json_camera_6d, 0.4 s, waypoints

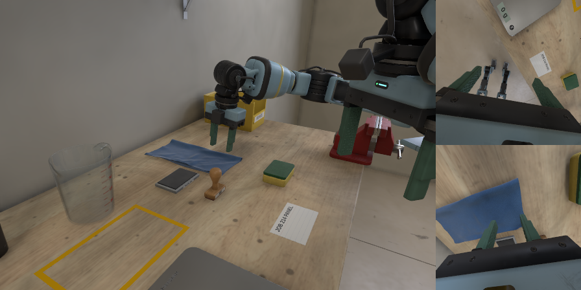R 10 -2 840, -11 90 42, 80 33 -50, 49. L 209 26 368, -2 92 40, -26 -39 88, 110. Camera 403, 2 -92 -40
{"right": {"position": [0.010, -0.002, 0.840], "rotation": [0.590, -0.280, 0.757, 0.800, 0.325, -0.504], "gripper": 0.049}, "left": {"position": [0.209, 0.026, 0.368], "rotation": [-0.966, 0.081, -0.245, -0.257, -0.392, 0.883], "gripper": 0.110}}

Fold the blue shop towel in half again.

{"right": {"position": [0.038, 0.006, 0.836], "rotation": [0.470, -0.346, 0.812, 0.881, 0.235, -0.411], "gripper": 0.049}, "left": {"position": [0.209, 0.026, 0.368], "rotation": [-0.966, 0.081, -0.245, -0.257, -0.392, 0.883], "gripper": 0.110}}
